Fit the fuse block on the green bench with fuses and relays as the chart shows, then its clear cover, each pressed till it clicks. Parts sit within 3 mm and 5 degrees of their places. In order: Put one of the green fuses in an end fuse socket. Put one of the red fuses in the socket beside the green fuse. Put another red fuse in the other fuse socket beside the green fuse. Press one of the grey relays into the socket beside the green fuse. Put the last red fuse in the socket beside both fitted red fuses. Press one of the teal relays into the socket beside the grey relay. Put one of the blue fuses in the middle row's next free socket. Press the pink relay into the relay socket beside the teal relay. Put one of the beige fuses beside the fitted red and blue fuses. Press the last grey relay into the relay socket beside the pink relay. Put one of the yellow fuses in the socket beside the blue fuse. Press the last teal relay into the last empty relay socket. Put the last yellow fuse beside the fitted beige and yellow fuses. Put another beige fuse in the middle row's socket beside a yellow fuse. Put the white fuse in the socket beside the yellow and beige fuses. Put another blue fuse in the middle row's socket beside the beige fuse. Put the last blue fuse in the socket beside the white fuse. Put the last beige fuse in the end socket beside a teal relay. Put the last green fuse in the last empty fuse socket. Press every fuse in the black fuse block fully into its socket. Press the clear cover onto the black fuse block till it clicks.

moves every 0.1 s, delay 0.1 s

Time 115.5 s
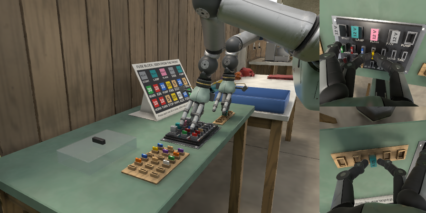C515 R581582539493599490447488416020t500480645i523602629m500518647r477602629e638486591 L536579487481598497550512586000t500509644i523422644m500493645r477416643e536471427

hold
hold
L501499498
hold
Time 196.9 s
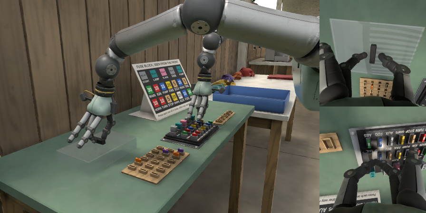C515 R546576505494599490447488416000t500498642i523587641m500508647r477578645e596475564 L450575439481598503553508584025t500522644i523401633m500479646r477399631e527483400

R512474515 Lt500496500
R522476528 L502498500t500496500m500504500
R528482537 L502492501t500496500
R530490539 L502486502t500496501m500504501
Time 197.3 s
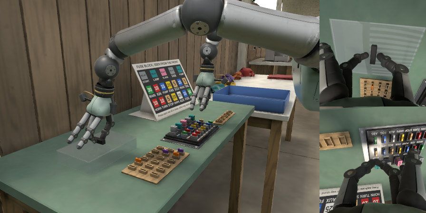C515 R552566513493599490447488416000t500498642i523587641m500508647r477578645e609470573 L450575439481598503553508584016t500518644i523401633m500484646r477400631e527482400

R531494541e541502526 L504478503t500496500m500504500
R532496542e544503524 L509470506t500496500m500504500
R532498541 L522468512t500495500m500505500
R531500540 L535470517t500495500m500505500
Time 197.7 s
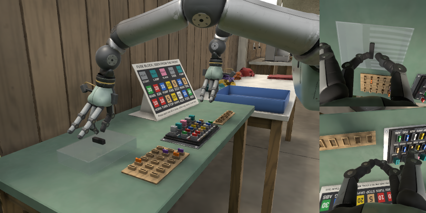C515 R565563532493599489447487416000t500498642i523587641m500508647r477578645e630472584 L452565442481598503553508584008t500514645i523401633m500488646r477400631e529475398

R526503533 L541476521t500496500m500505500
R520504526 L543482524500499500500t500495500m500505500
R514506518 L543488524t500495500m500505500
R509506512 L543490524t500497499i500496497m500505498r500498498
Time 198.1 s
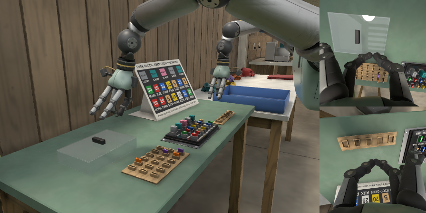C515 R576565545493599489447487416000t500498642i523587641m500508647r477578645e643479590 L470555452480598503553508585000t500509645i523401633m500493647r477400631e533467394

R504504506 L544492523t500489495i500499499m500517491r500501500
R502501501 L547494523t500481490i500502501m500529483r500503503
L548495524t500477487i500506505m500534477r500505504
L545497525i500506505r500506504
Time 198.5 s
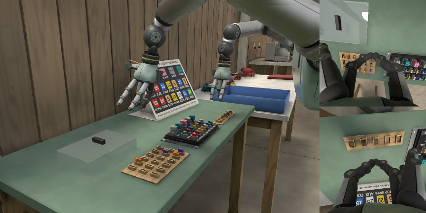C515 R577567548494599489447488416000t500498642i523587641m500508647r477578645e645480590 L490552462480598503553508585000t500507644i523402633m500495646r477403634e535463395

L546499525t500478487i500506505r500506504
L547499523500499499500i500506505r500507504e504494518
Re498496498 L546500523i500505504r500507504e505493521
L545501524r500507504e506494524
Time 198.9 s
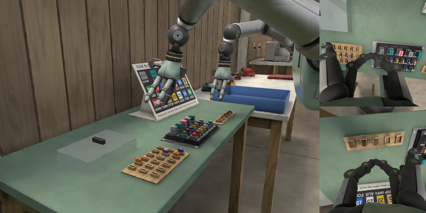C515 R577567548494599489447488416000t500498642i523587641m500508647r477578645e645479590 L510552473480598502552508585000t500506644i523408638m500495646r477410639e537460403

L545503525r500507504e510489528
L544507524r500507504e510491531
L537516520r500506503
L527525515i500499499
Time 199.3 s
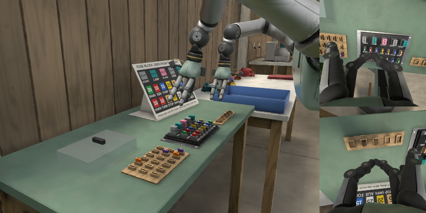C515 R577566548494599489447488416000t500498642i523587641m500508647r477578645e645479590 L530554484480598502552509585000t500506644i523412641m500495646r477418643e540457415

L515528508r500503501
L506525501
L502519498
L502513498
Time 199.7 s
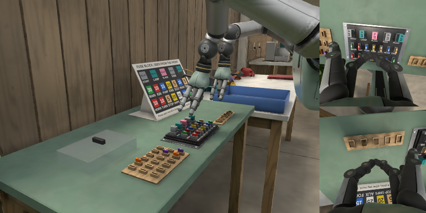C515 R577567548494599489447488416000t500498642i523587641m500508647r477578645e644479590 L535566488481598502552508585000t500506644i523415643m500495646r477422645e538463420

L501506499
hold
hold
hold
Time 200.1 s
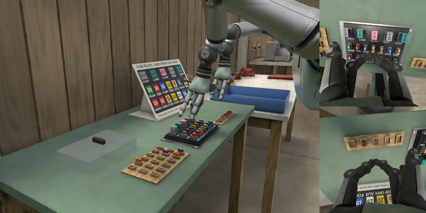C515 R577567548494599489447488416000t500498642i523587641m500508647r477578645e645479590 L535569488481598502552508585000t500506644i523415643m500495646r477422645e537464421

hold
hold
R500499498 L500499498
hold
L500500498
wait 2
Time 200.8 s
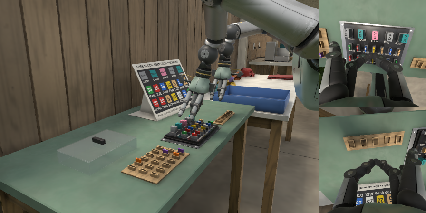C515 R577567548494599489447488416000t500498642i523587641m500508647r477578645e644479590 L535569487481598502552508585000t500506644i523415643m500495646r477422645e537464421

L495490495m500533478
L487481490t500487492i500492495m500523486r500494497
R501498498 L475479483t500503498i500486490m500501496r500483491
L464481477t500515500i500488491m500486500r500482489
